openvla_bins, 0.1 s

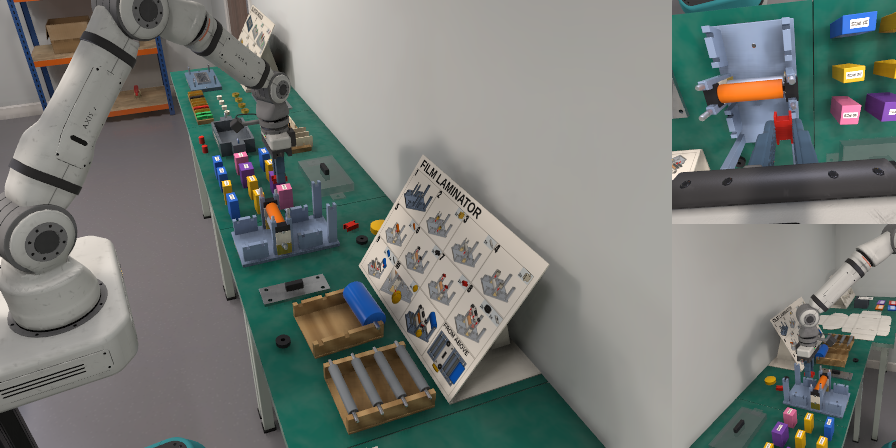R -138 -119 1338, 3 84 55, -33 -51 80, 18. Base. Camera 789, -3 -84 -55

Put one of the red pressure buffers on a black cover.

121 130 130 128 128 128 24 128 128 128
